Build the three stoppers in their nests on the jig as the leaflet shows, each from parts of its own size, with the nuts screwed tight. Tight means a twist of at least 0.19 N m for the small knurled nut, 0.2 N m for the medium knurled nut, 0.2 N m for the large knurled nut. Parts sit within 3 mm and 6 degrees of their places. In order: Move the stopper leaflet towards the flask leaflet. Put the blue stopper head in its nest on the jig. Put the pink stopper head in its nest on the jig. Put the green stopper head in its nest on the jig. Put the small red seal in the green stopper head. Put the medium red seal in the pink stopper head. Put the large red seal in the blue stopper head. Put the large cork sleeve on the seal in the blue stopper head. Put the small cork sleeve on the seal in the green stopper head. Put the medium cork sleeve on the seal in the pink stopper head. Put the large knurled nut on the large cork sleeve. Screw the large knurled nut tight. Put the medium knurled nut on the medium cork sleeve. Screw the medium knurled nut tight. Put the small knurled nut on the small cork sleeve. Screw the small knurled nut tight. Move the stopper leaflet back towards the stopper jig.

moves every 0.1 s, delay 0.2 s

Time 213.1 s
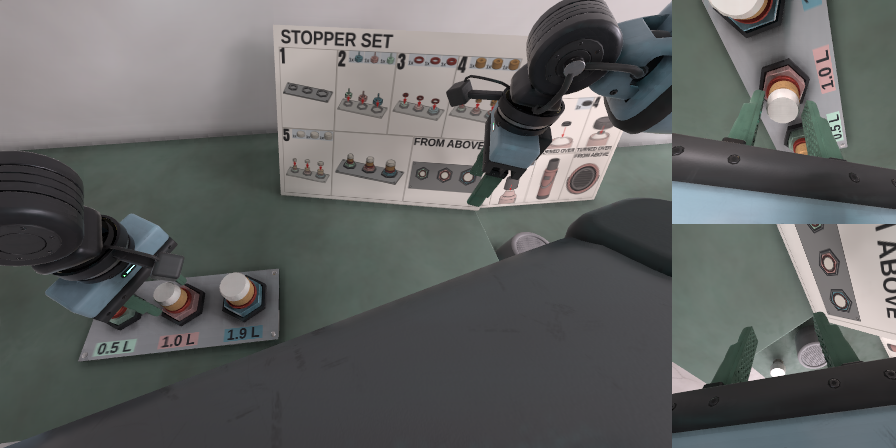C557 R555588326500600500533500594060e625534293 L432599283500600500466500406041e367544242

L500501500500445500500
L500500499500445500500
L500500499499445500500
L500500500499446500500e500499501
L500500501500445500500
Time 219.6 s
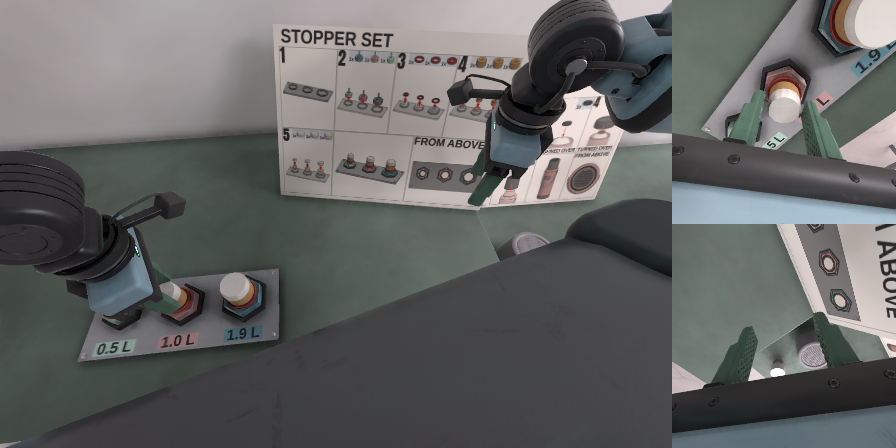C557 R555588325500600500533500594060e625534293 L432599283500600500564500423040e367545242

L501500500500445500500
L500500500500445500500
L500501499500445499500e499501498
L500501499500445499500
L500500500500445500500
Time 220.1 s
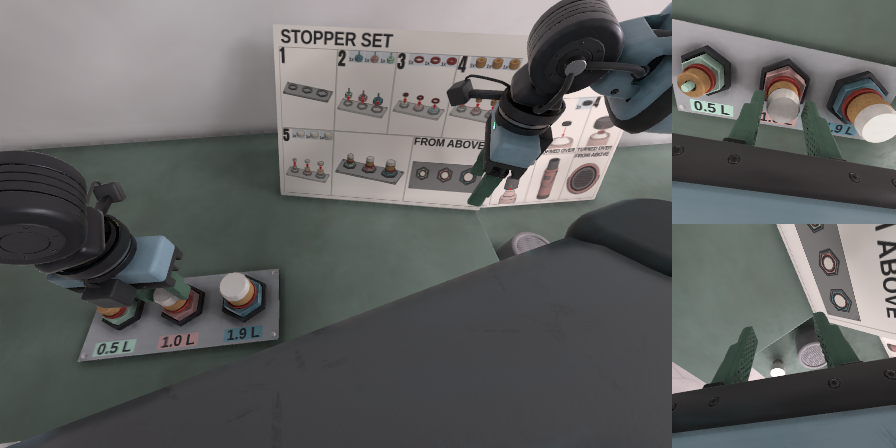C557 R555588325500600500533500594060e625534293 L432600283500600500599500517040e367547242

L500500500500445500500
L500500500500445500500e500500500
L500500500500445500500
L500500500500445500500
L500500499500449500500
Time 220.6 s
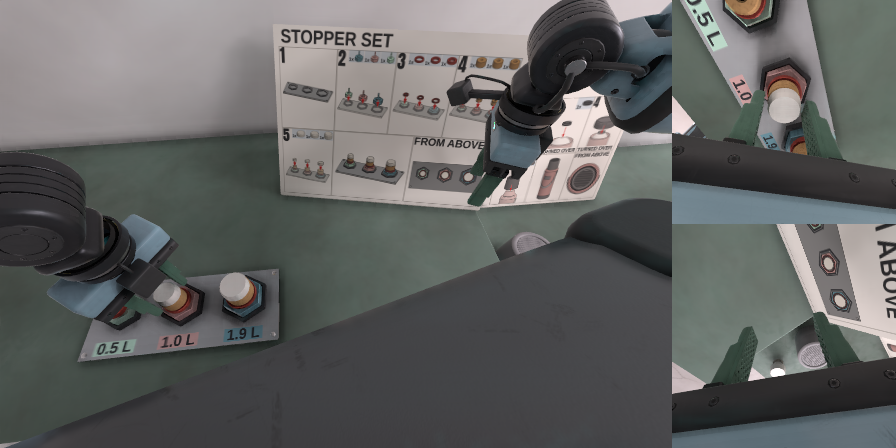C557 R555588325500600500533500594060e625534293 L432600283500600500535500594040e367547242

L500500500500469500500
L500500500500489500500
L500500500
hold
L500500500500504500483e500496500
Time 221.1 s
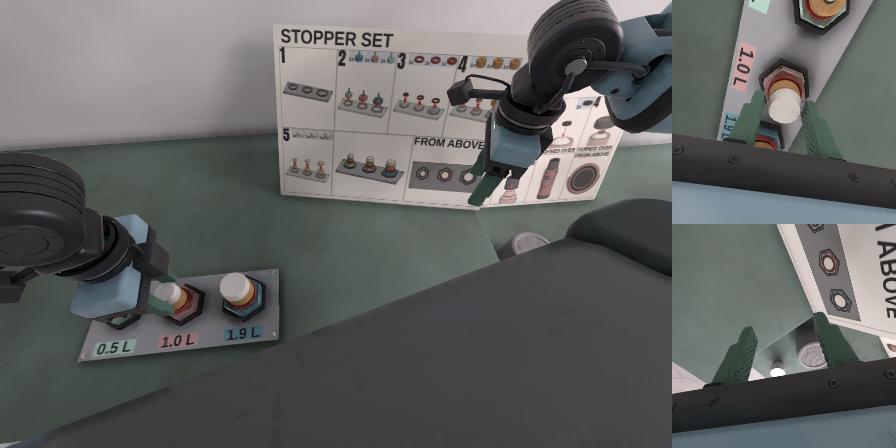C557 R555588325500600500533500594060e625534293 L432600283500600500476500597040e367549242

L499500500500522500500e500495500
L499500500500541500500
L499500500500550500500
L499500500500552500500
L500500501500552500500e500496501
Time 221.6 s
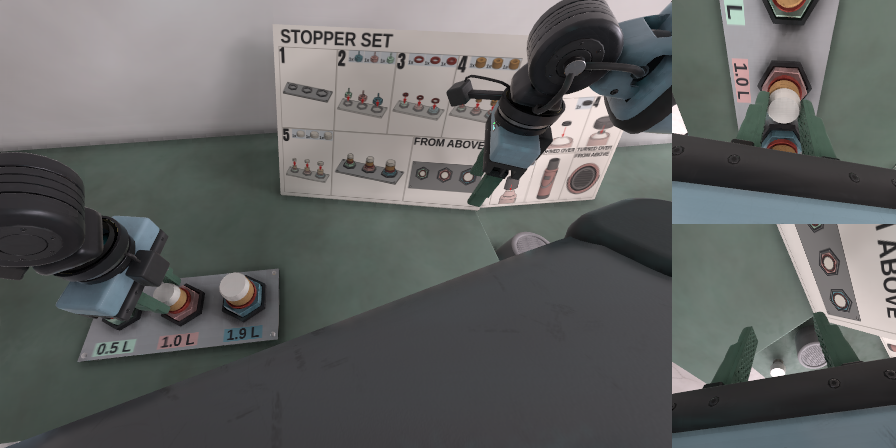C557 R555588325500600500533500594060e625534293 L432600283500600500517500598031e367548242

L500500501500552500500
L501499501501552500500
L501499501501552500500
L501499501500552500500e500496501
L501500501500552500500
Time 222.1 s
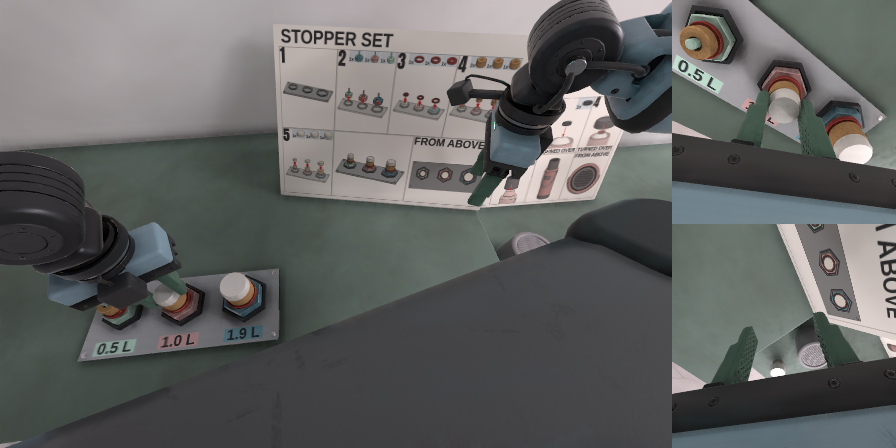C557 R555588325500600500533500594060e625534293 L432600283500600500592500540031e367547242

L501500501501552499500
L501500500501552499500
L501500500500552499500e500497500
L501500500500552500500
L501500500500552500500
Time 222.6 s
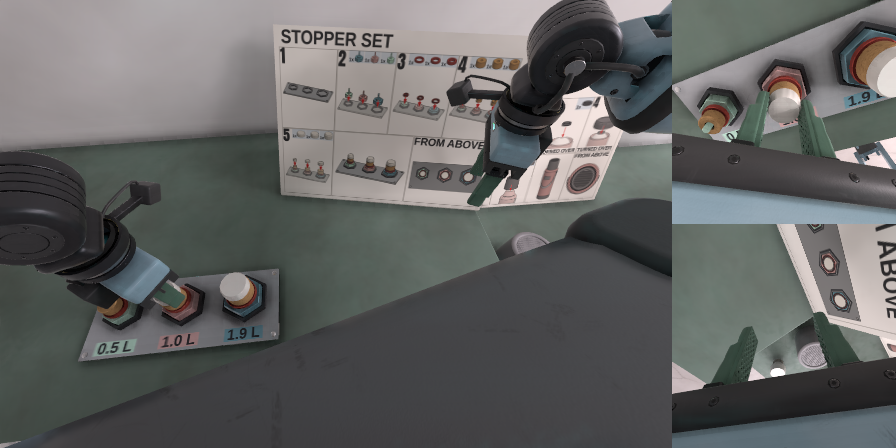C557 R555588326500600500533500594060e625534293 L432600283500600500584500446031e367546242

L501500499500552499500
L501500499500552499500e499497499
L501501500500552500500
L501500500499552500500
L500500500499552500500
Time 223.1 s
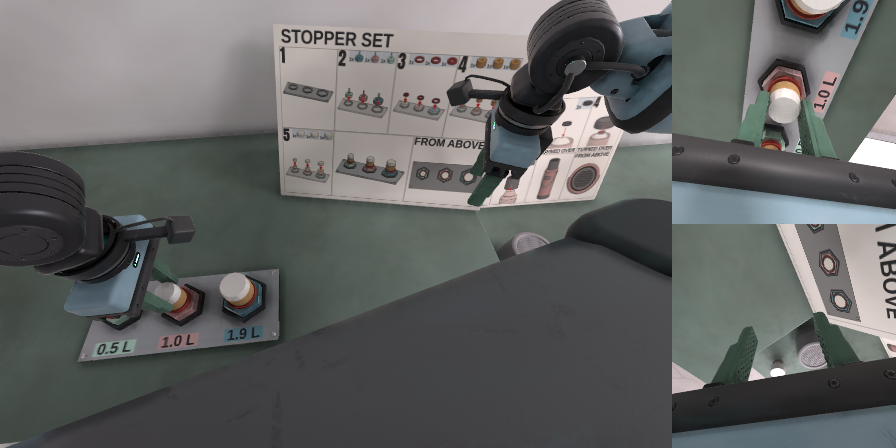C557 R555588325500600500533500594060e625534293 L432600283500600500501500400031e367545242

L500500499500552499500e500497499
L500500499500551499500
L500500500500545500500
L500500500500538500500
L500499500500530500500
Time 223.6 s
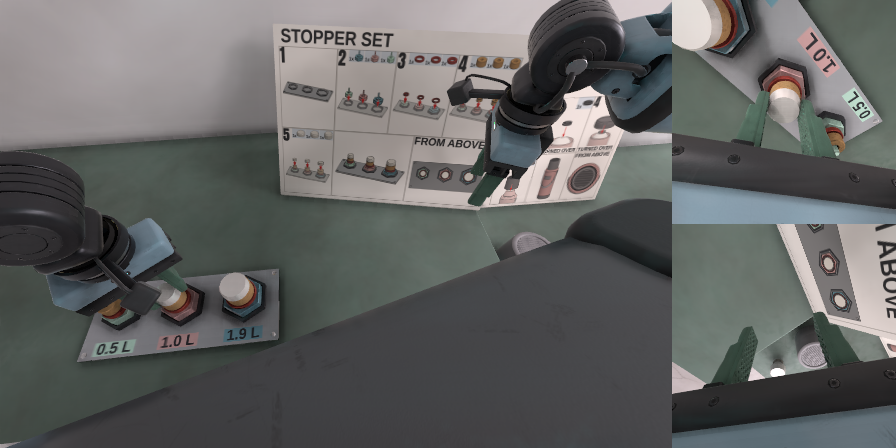C557 R555588325500600500533500594060e625534293 L432600283500600500418500442031e367544242

L500499500500522500500
L500499500500512500500e501496501
hold
L500499500500501501500
hold
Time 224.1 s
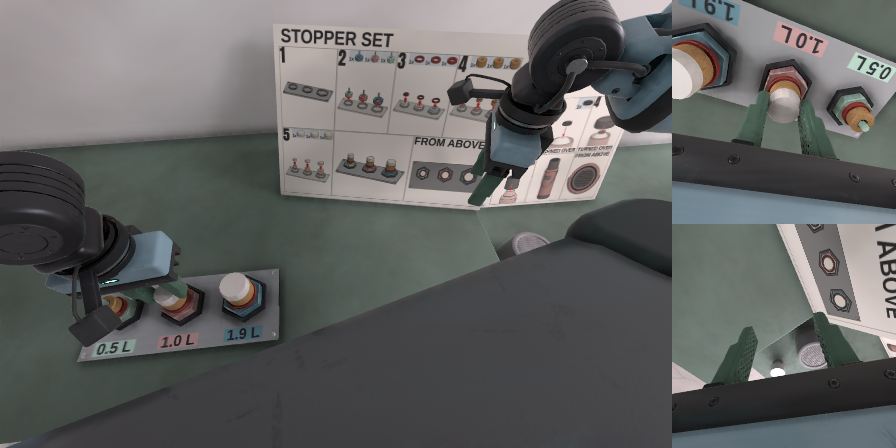C557 R555588325500600500533500594060e625534293 L432600284500600500402500480031e367544242

L500499500500502500500
L500500500500512500500
L500500499500522500500
L500500499500526500500
L500500500500527500500
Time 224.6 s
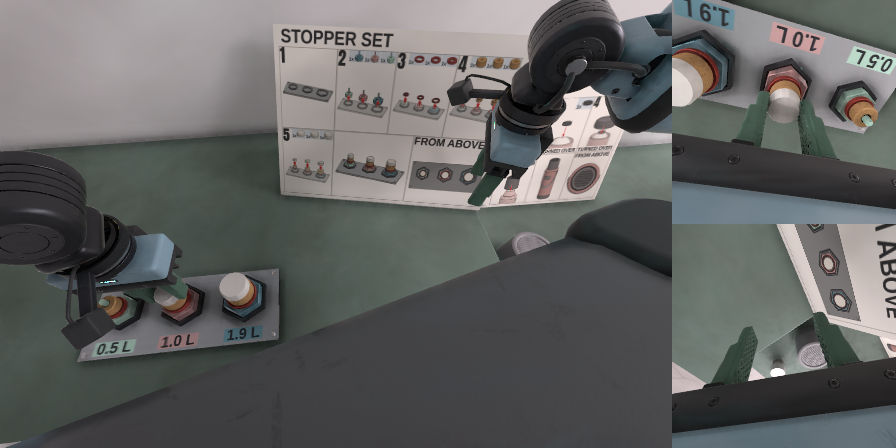C557 R555588325500600500533500594060e625534293 L432600284500600500400500492031e367544242

L500500500500527500500
L500500500500526500500
L500500500500517500500
hold
hold
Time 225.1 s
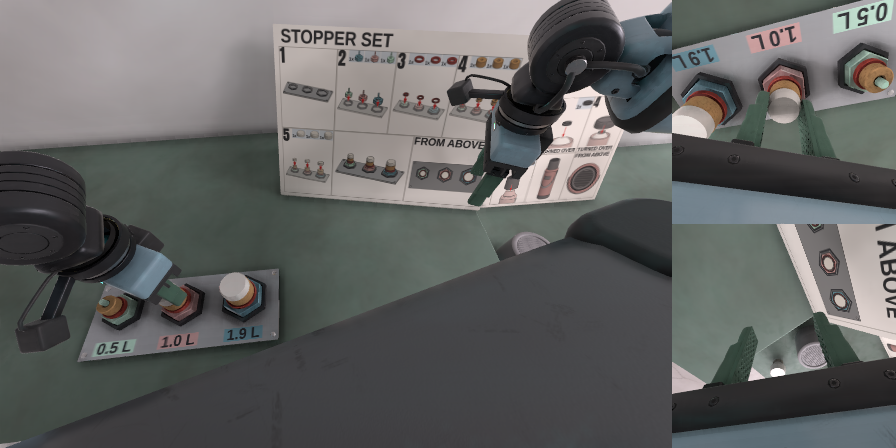C557 R555588325500600500533500594060e625534293 L432600284500600500407500537031e367544242

L500500500500502500515
L500500500500502500512
hold
hold
L500499500
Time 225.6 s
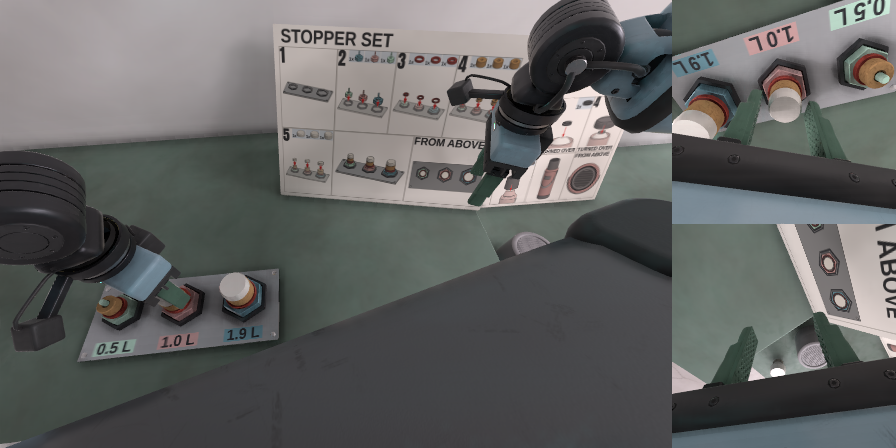C557 R555588325500600500533500594060e625534293 L432600284500600500408500539043e367544242

L500491499e500491500
L499483499500499500500
L497484499500494500500
L495490498500488500500
L494495497500484500500
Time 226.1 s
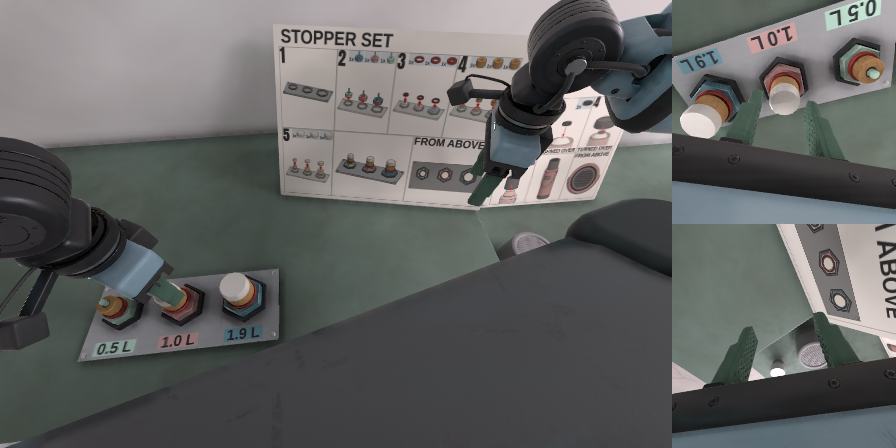C557 R555588325500600500533500594060e625534293 L432595283500600500408500538043e367541242

L493497498500482500507
L493498497500482500500
L493499497500482500500
L493499497500481500500
L493498497500481501500
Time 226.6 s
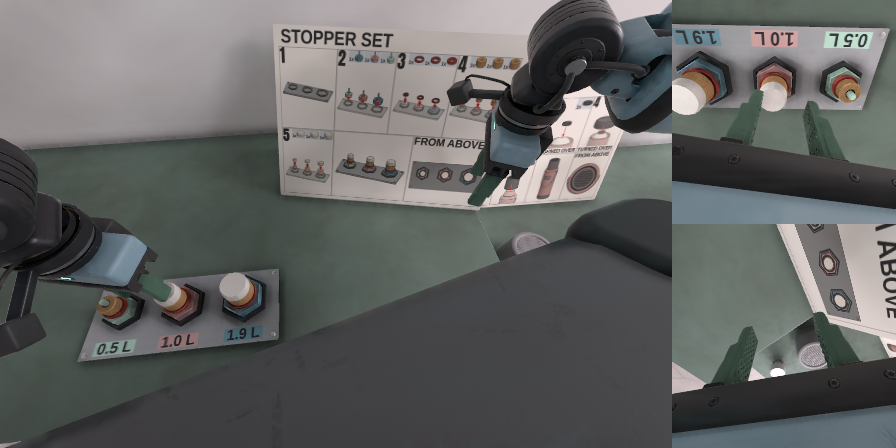C557 R555588325500600500533500594060e625534293 L429593282500600500400500508043e365540238

L493499497500482500500
L493499497500482500500e497496492
L493500497500482500500
L493500497500482500500
L493501497499482500500
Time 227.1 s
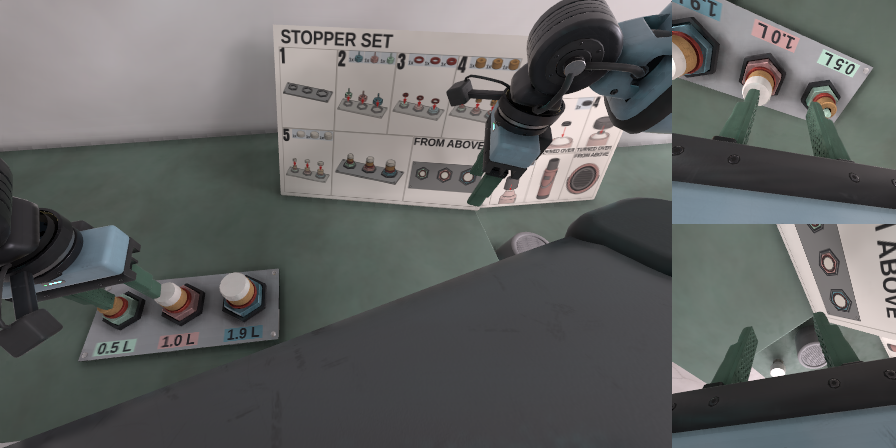C557 R555588326500600500533500594060e625535293 L424592280500600500404500472050e363540234

L493500497500482500500
L493500497500482500500
L494500497500482500500
L493500498500481500500
L493500498500481500500
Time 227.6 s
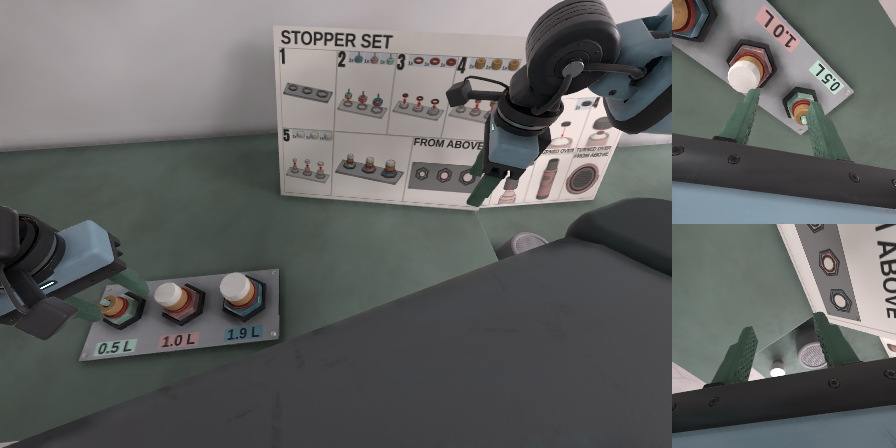C557 R555588326500600500533500594060e625534293 L421593279500600500419500441050e361540230

L493500497500482500500
L493500496500482500500e497497491
L493500497500482500500
L493499498500482500500
L492500497500482500500
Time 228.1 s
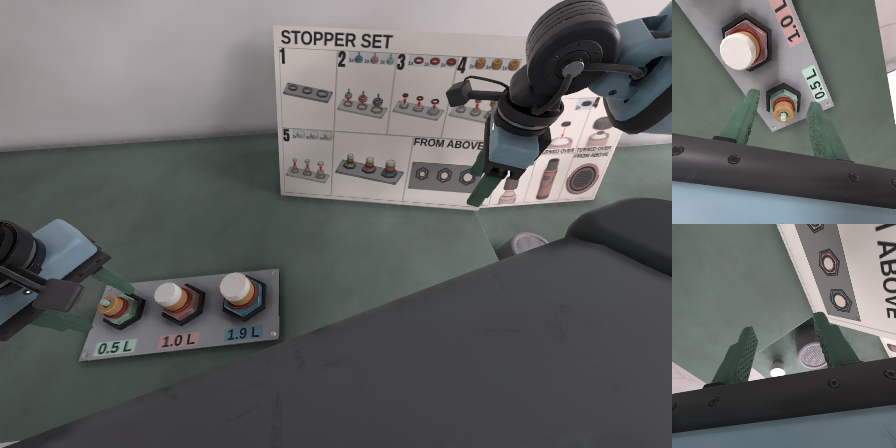C557 R555588326500600500533500594060e625534293 L417593277500600500445500416050e360540226

L493500497500482500500
L493501497500481500500
L493501497499481500500
L493501497499482500500
L493500497500483500500
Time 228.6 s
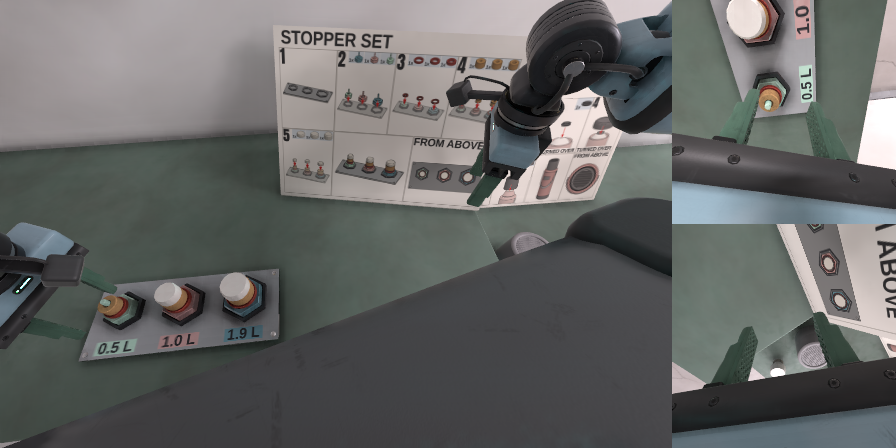C557 R555588326500600500533500594060e625534293 L413593275500600500478500403050e358540221

L490501496500487500500
L485501493500492500500
L475503489500496500500
L464504486
L455503483
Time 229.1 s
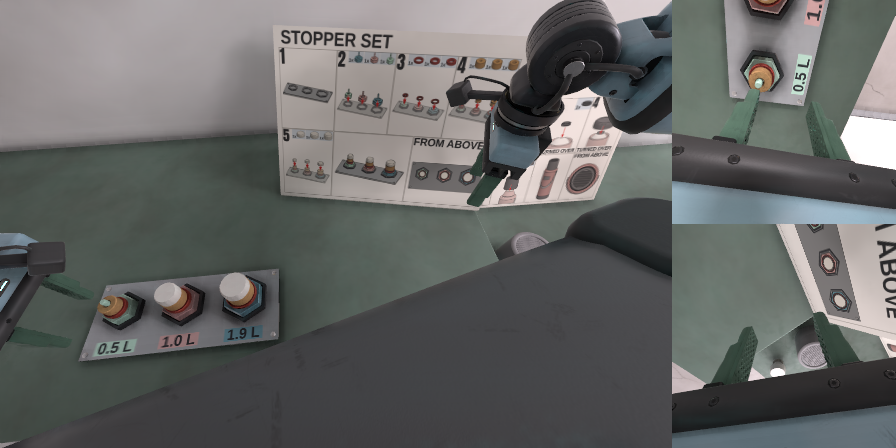C557 R555588326500600500533500594060e625534293 L406593273500600500502500400050e357541215

L450503480
L450504478
L451504478
L451506479
L450507480
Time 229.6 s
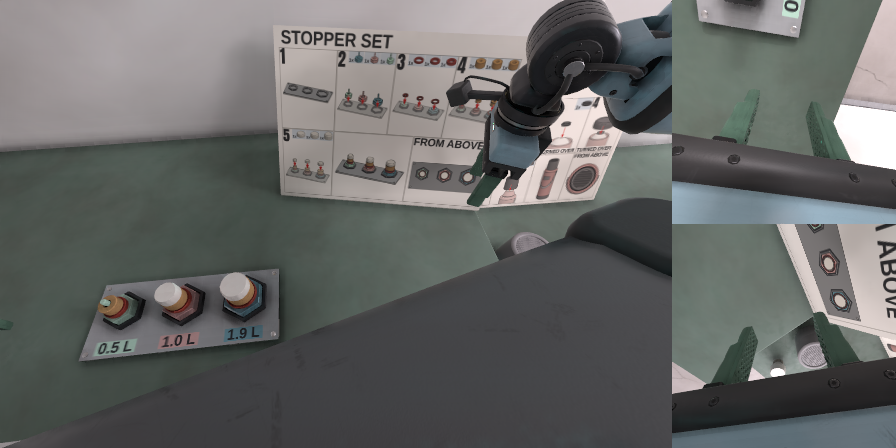C556 R555588326500600500533500594060e625534293 L381595262501600500502500400050e357541191

L450506480
L449504480
L450503480e505501483
L451503480e504502487
L454505481
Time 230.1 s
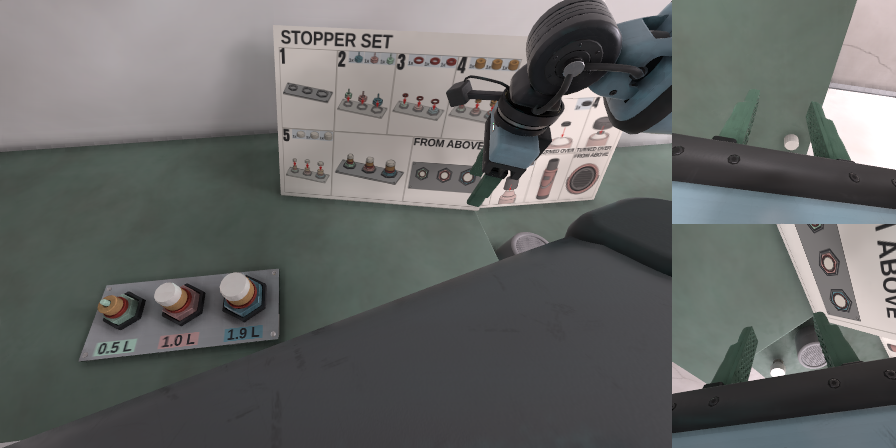C556 R555588326500600500533500594060e625534293 L353598251501600500502500400050e360540176

L459508484
L472512489500500501500
L485512494
L494507497
hold
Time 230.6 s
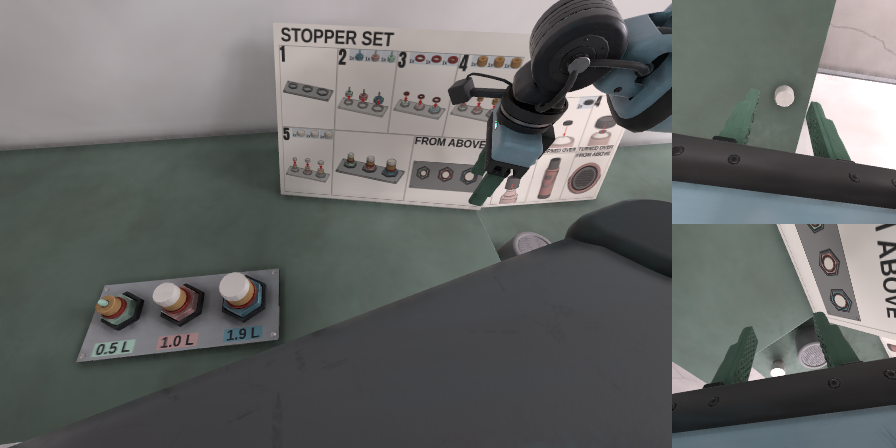C557 R555587325500600500533500594060e625534293 L333602243501600500502500400050e361540171

L500500500
L500500500
L500501500
L498505500
L495511499
L495517499
L497521500
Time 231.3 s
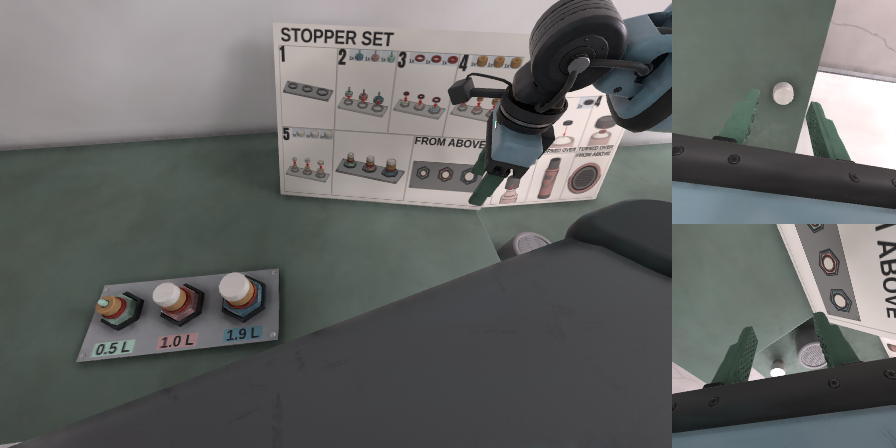C557 R555587325500600500533500594060e625534293 L331604242500600500502500400050e361540172

L499518501
L501513501
L501507501
hold
hold
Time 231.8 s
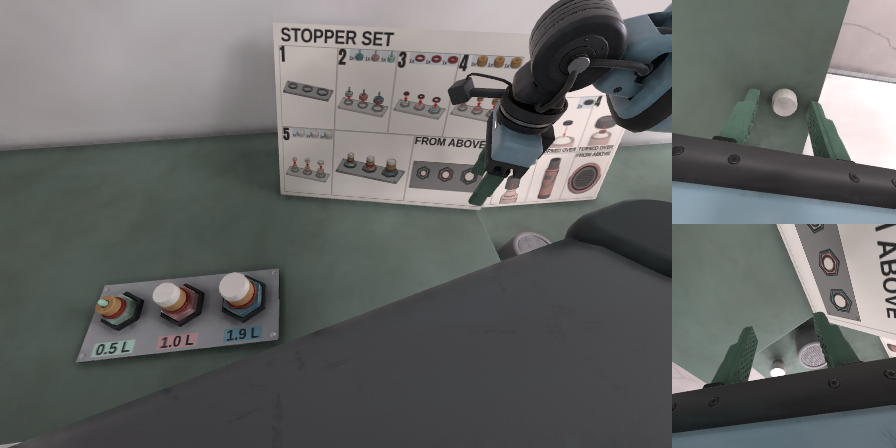C557 R555587325500600500533500594060e625534293 L330613242500600500502500400050e361540173

L500500500500500500466
L500500499
hold
hold
hold
hold
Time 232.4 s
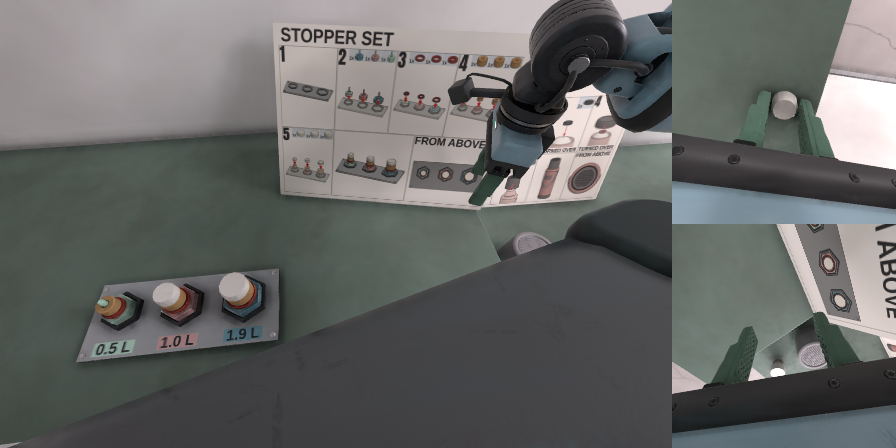C557 R555587325500600500533500594060e625534293 L330613242500600500502500400026e361541174

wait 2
L501489501500499500500
L504478502500496500500
L514471507500490500500
L526470513500485500500
L535477519500482500500
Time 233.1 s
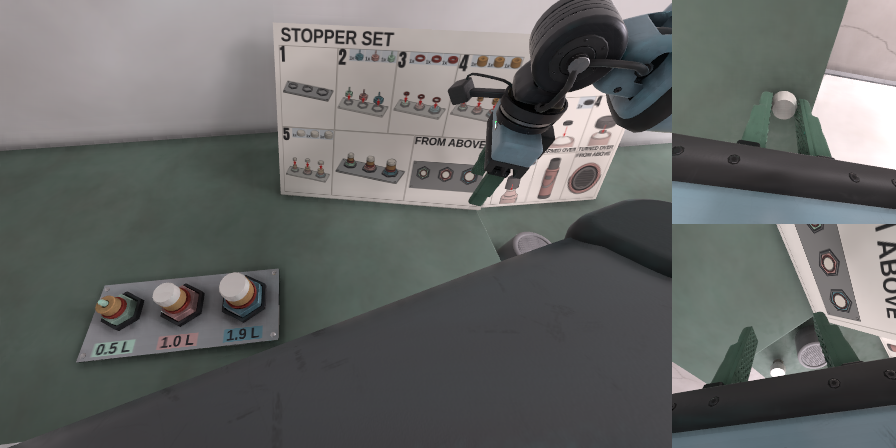C557 R555587325500600500533500594060e625534293 L332607243500600500507500400025e361540173

L541486522500482499500
L543492522500482499500
L544496522500481499500
L545497522500481500500
L544498521500481500500
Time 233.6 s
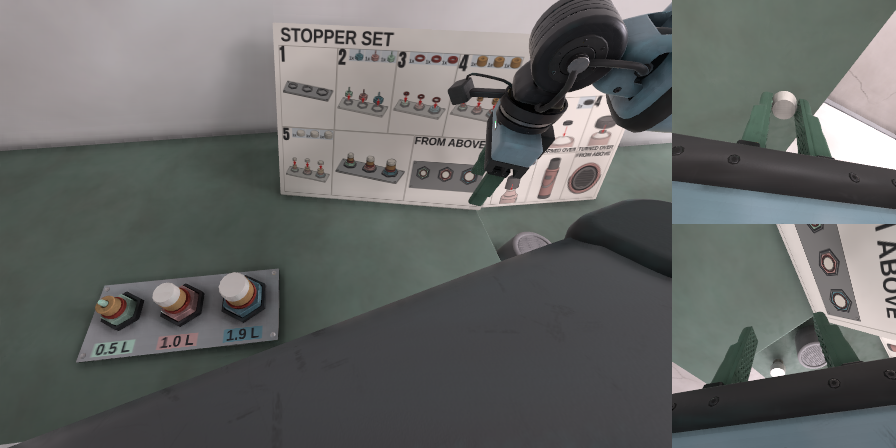C557 R555587325500600500533500594060e625534293 L352598253500600500539500408025e360540176

L544497522500481499500
L545496524500481499500e494504534
L546496525500481499500e495502537
L546496524500481500500e497502540
L546495521500481500500e499502541
